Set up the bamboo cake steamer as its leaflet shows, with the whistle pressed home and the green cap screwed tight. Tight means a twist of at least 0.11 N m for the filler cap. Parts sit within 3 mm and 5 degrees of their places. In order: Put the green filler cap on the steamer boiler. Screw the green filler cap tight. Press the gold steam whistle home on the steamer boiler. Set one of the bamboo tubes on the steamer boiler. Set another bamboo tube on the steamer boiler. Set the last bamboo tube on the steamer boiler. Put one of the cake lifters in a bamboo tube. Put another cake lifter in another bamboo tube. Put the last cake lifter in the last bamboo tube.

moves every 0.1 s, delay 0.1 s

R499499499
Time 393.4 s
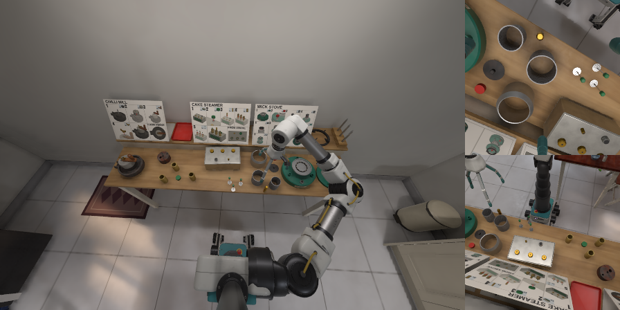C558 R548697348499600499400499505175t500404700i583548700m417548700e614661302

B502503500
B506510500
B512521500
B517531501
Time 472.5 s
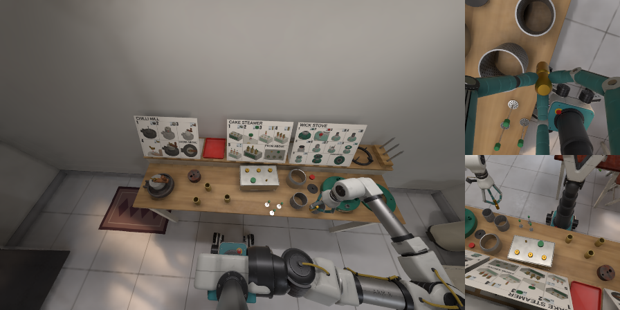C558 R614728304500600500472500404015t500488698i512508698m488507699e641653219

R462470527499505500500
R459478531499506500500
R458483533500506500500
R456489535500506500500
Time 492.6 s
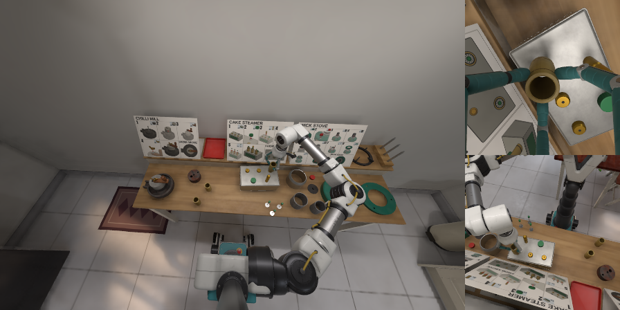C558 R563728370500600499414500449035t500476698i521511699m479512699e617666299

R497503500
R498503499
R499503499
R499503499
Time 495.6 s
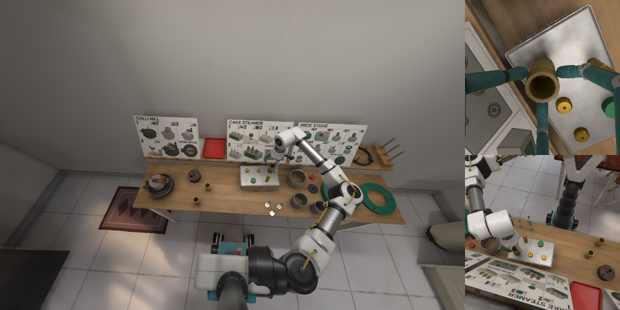C558 R563734370500600498414499449042t500472699i524513699m477513699e617668300

Rt500496500i504503500
Rm498501500
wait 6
R499490500
R499481500
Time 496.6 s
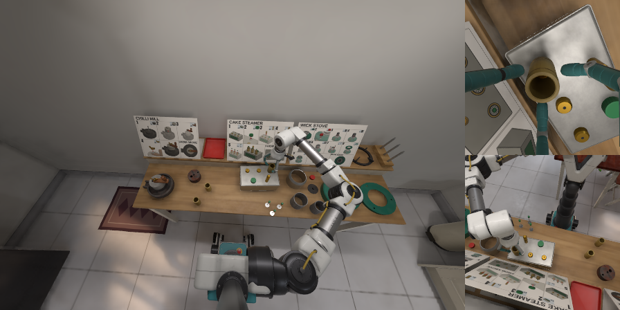C558 R563734370500600498414499449053t500467699i529516699m471516699e617668300

R496467500
R492458498
R480454495
R468455492
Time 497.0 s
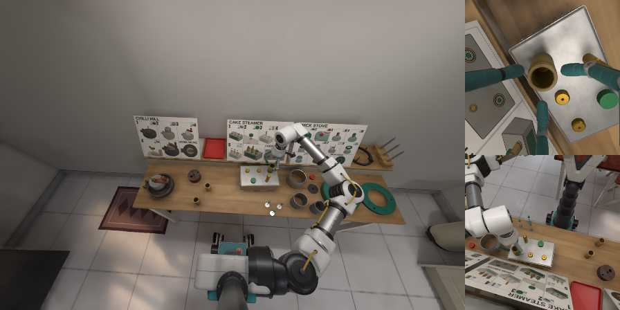C558 R561724370500600499414499449053t500467699i529516699m471516699e615664301

R454466489500500500500
R445477487
R439488485e476490521
R437495484e475487520
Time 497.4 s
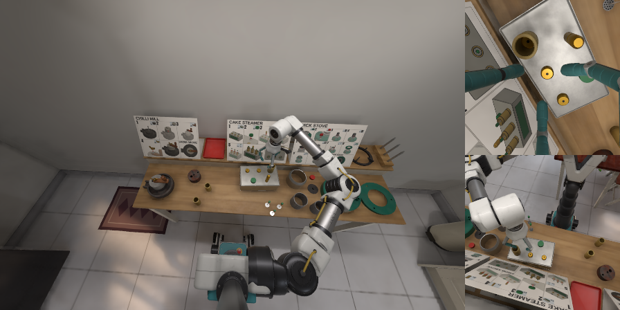C558 R549714367500600499414499449053t500467699i529516699m471516699e610661306

R437500485
R438503486
R440505487
R440507487
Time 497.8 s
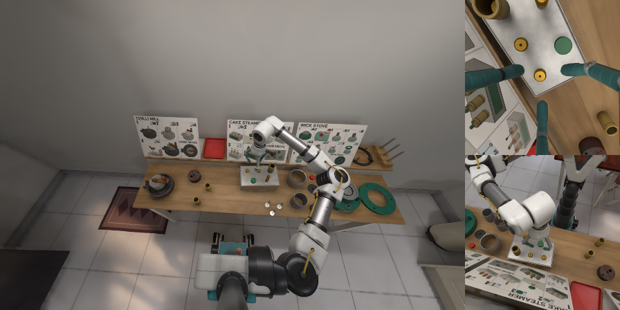C558 R529713363500600499414500449053t500467699i529516699m471516699e600657314

R439509485
R438512484
R438514484
R439516485
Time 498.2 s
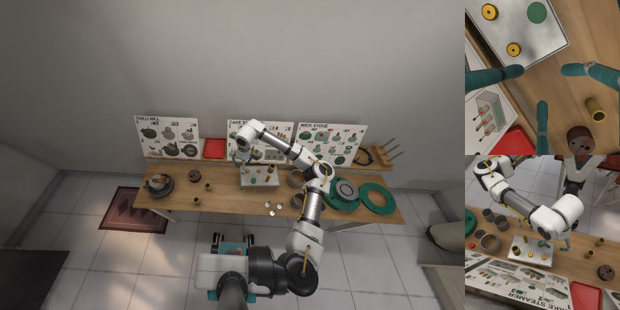C558 R509716358500600499414499449053t500467699i529516699m471516699e588659321

R440516485
R441516486501501501500
R442518486
R443522485
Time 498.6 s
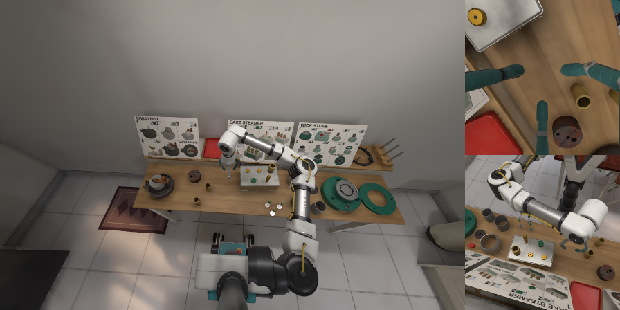C558 R490722353500600499414499449053t500467699i529516699m471516699e573661326

R443525484
R443528485
R446531486
R450536487
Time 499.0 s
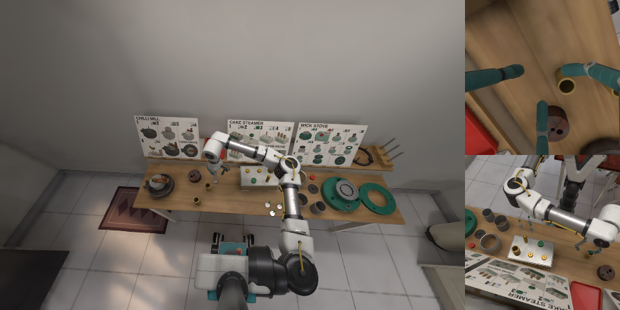C558 R472730349500600499414499450053t500467699i529516699m471516699e558665329

R460540490
R470542493
R482538496
R490529499
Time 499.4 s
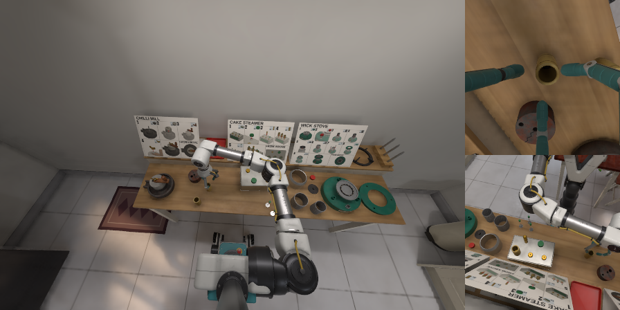C558 R458743345500600499414499449053t500467699i529516699m471516699e545671329

R496518499
hold
hold
hold
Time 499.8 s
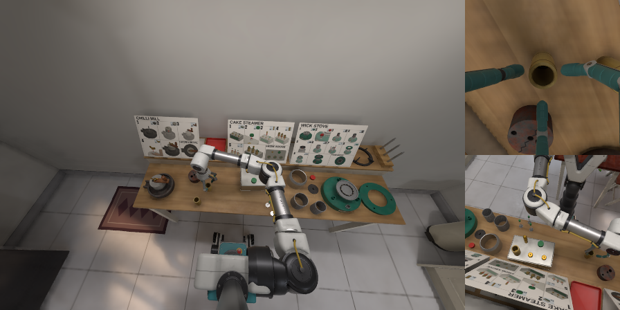C558 R456751345499600499414499449053t500467699i529516699m471516699e543676329

hold
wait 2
R499501499500499499500t500504499i495497499m506497499
R499503498t500500501i499500500m501500500
R499505498t500503500i496498500m504498500
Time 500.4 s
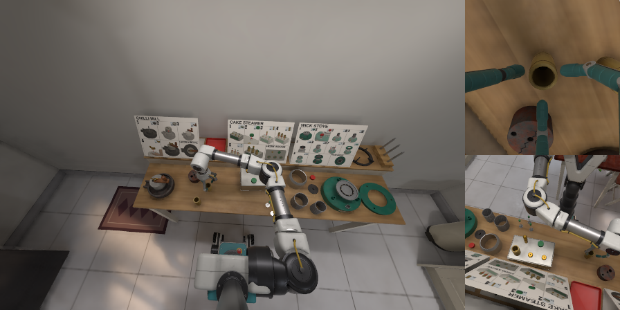C558 R456751345500600499414499449048t500469698i526515699m474515699e543676329

R499505499t500498501i502501501m497502501
R499505500
R499506500
R499506499i501501500
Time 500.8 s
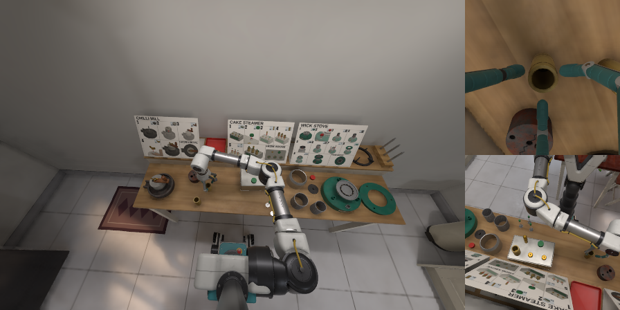C558 R456753345500600499414500449051t500468700i527516699m472516699e543676329

R499506499
R499505499
R499506498
R500505498
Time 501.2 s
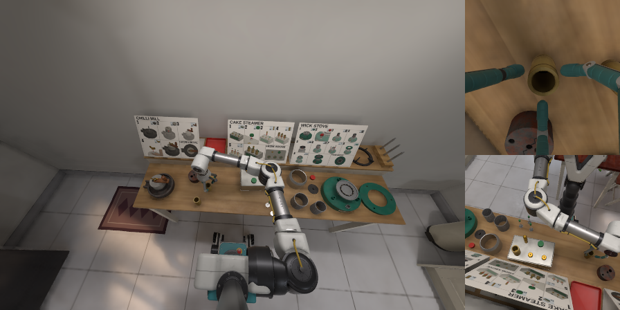C558 R456755345500600499414500449052t500468700i528516699m472516700e543678328

R500505498
R500505499
R499506499
hold
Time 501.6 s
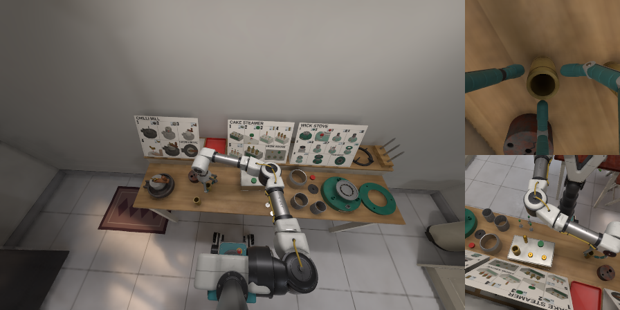C558 R456757345500600499414500449052t500468700i528516699m472516700e543679328

hold
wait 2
Rt500506500i495497500m505497500
Rt500512500i490494500m510494500
Rt500503499i496498499m504498499
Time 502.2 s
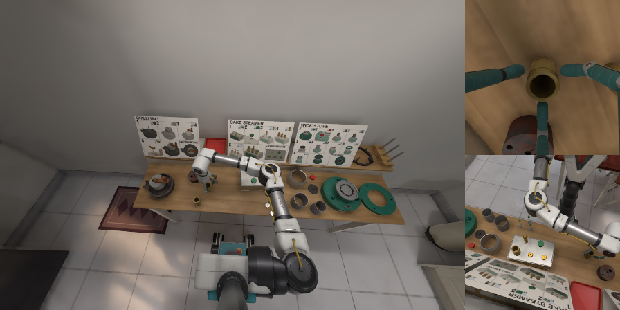C558 R456758345500600499414500449050t500469700i527516699m473516700e543679328

Rt500508498i490494497m510494497
Rt500512496i484491495m516491495
Rt500515497i482490495m518490495
hold
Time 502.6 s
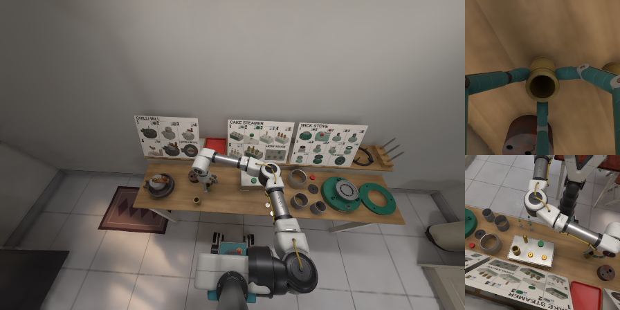C558 R456758345500600499414500449035t500476699i521512699m479512699e543679328

hold
Rt500512496i483489494
hold
hold
hold
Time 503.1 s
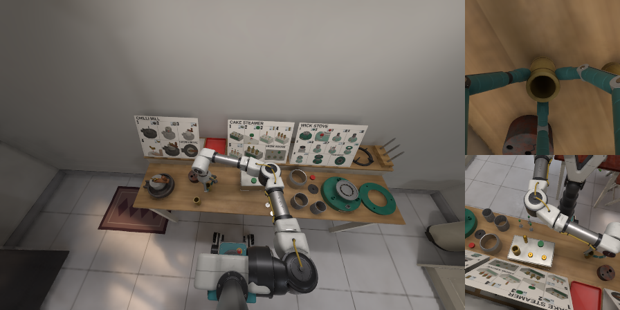C558 R456758345500600499414500449035t500477699i521512699m480512699e543679328

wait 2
R500492499
R500483499
R500470500
R500459501
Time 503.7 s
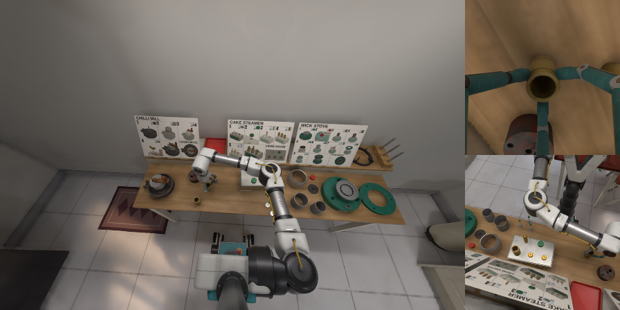C558 R456756345500600499414500449035t500477698i521512699m480512699e543678328

R503451502t500512497i482491494m517490494
R508446503
R515446504
R523449505
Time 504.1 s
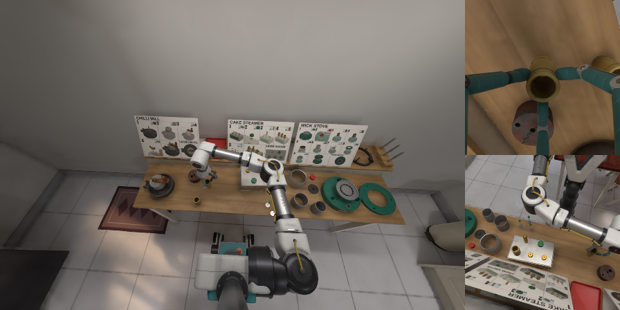C558 R457742346500600499414500449035t500477698i520513699m479512699e545671329

R533455508
R541462510
R548469512
R552475512
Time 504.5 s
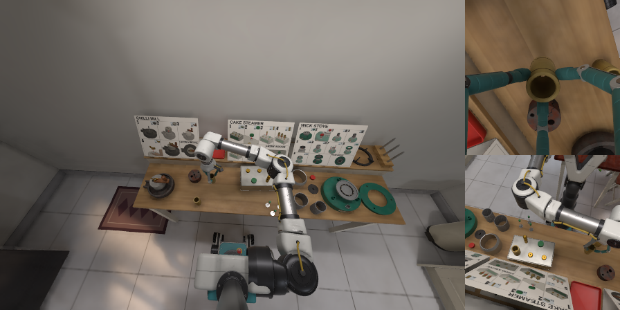C558 R467727349500600500414500449035t500477698i520513699m479512699e554663330

R555480512
R556484511
R558487514
R558490517
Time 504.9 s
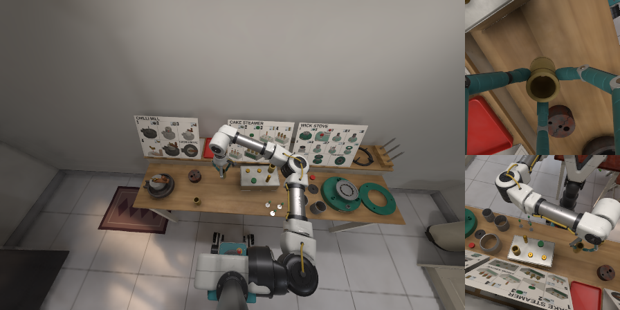C558 R485719353500600499414499449035t500477698i520513699m479512699e569660328

R557492517
R556494516
R555495515
R556497514
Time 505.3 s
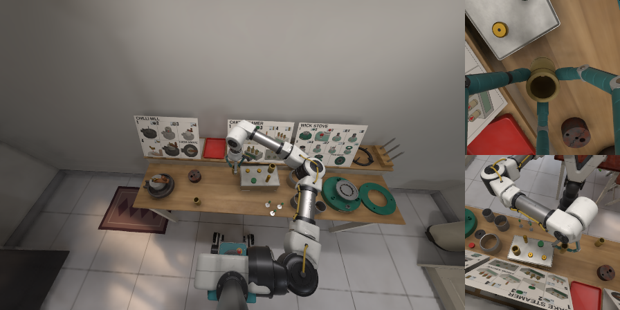C558 R504717359500600499414499449034t500477698i520513699m479512699e584659323

R557499513
R557502512
R556506513
R554510514
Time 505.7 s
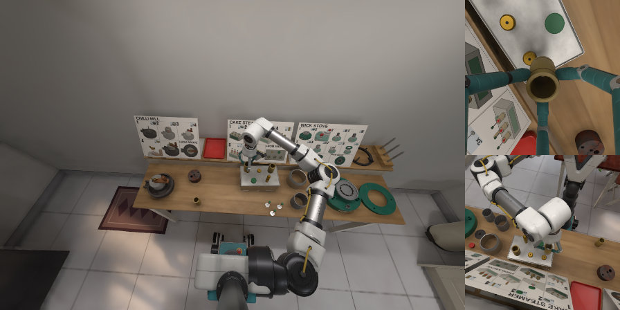C558 R523717364500600499414499449034t500477698i520513699m479512699e596659317

R548517513
R540523510
R526525506
R515523502
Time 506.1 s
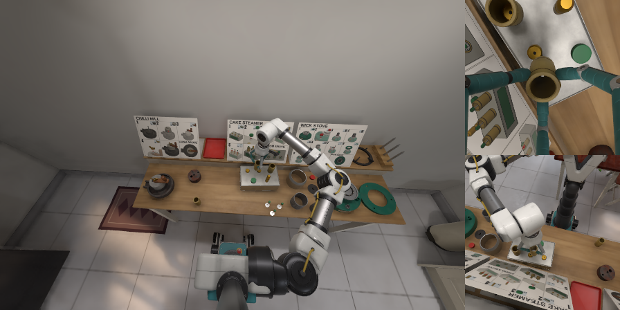C558 R539722369500600499414499449034t500477698i520513699m479512699e605662311

R506515500
hold
hold
hold
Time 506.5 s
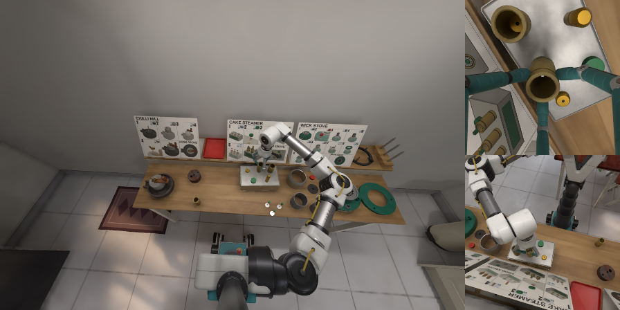C558 R543728369500600499414499449034t500477698i520513699m479512699e607665309

hold
R498499499t500511497i483489494m518491494
hold
R498500499
R498501499
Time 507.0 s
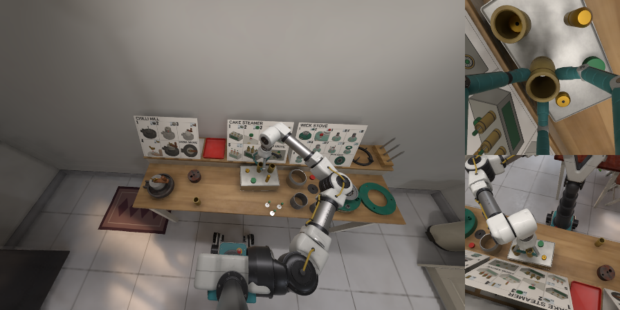C558 R543728369500600499414500449034t500477698i521512699m480513699e607665309

R498502498
R498502498
R498502499i482491494m517490494
R499502499
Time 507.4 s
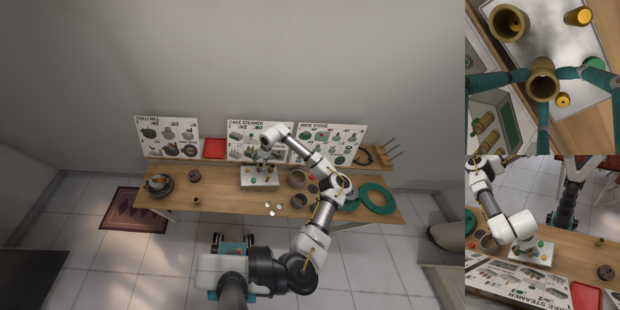C558 R543729369500600499414500449034t500477698i521512699m480513699e607665309

R499503500
R499503500
R499503499
R499504499
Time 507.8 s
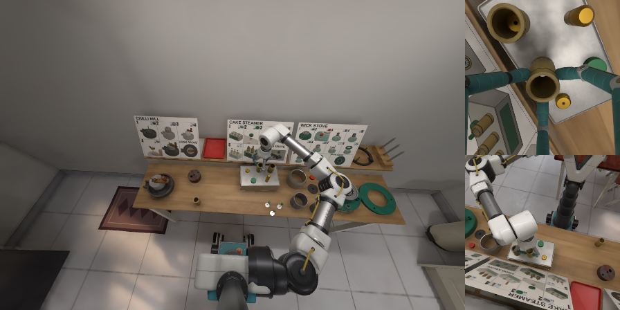C558 R543731369500600499414500449034t500477698i520512699m480512699e607666309

R499504498
R499504499
R499503499
R499504499
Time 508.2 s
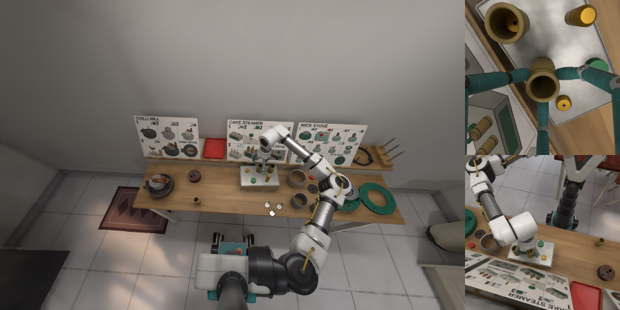C558 R543732369500600499414500449034t500477698i520512699m480512699e607666309

R499503499
hold
hold
hold
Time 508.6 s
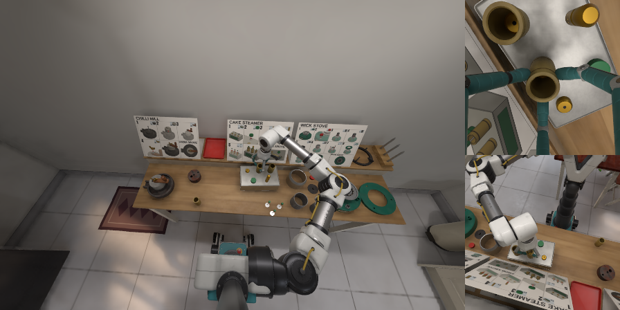C558 R543734370500600499414500449034t500477698i520512699m480512699e607667309

R499499499499500500500t500506499i491495498m509495498
Rt500501500i500500501m500500501
Rt500499500i501500500m499501500
Rt500498500i501501500m499501500
Ri501501499m499501499
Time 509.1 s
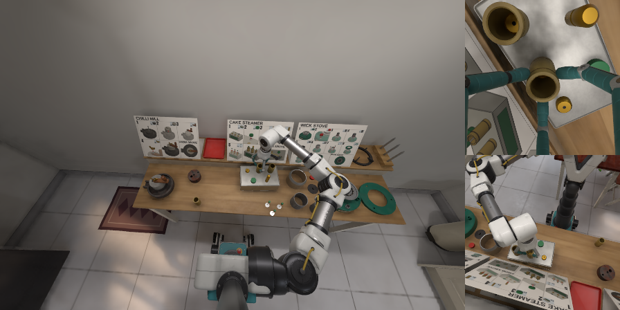C558 R543733369500600498414499449038t500475699i522513700m478513699e607667309

Rt500498500i502501500m498501500
Rt500494500i506503500m494503500
Rt500494500
Rt500495500
R499499499i502501500
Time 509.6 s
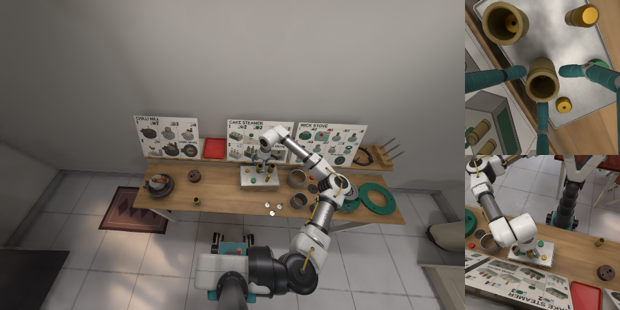C558 R543734369500600498414499449050t500469699i527516699m473516699e607667309

Rm499500500
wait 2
R498491499
R498481499
R497469498
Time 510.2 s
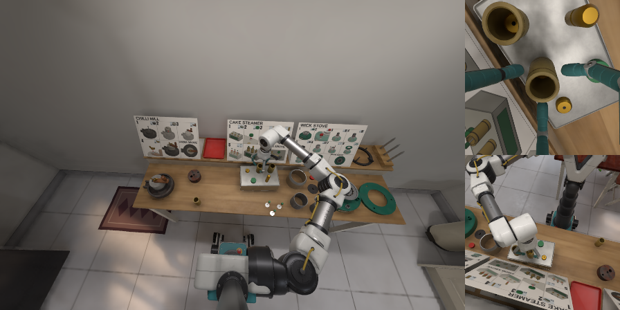C558 R543733369500600498414499449054t500467699i529517699m471516699e607667309

R495461495e500481501
R484456490
R472457485
R459465479
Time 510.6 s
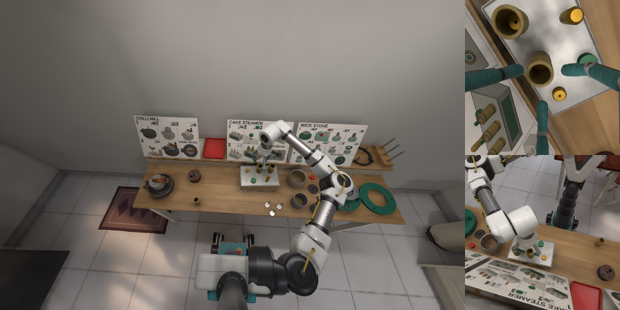C558 R540720368500600499414499449054t500467699i529517699m471516699e605659310

R451476476
R447487474
R446494475
R446499475
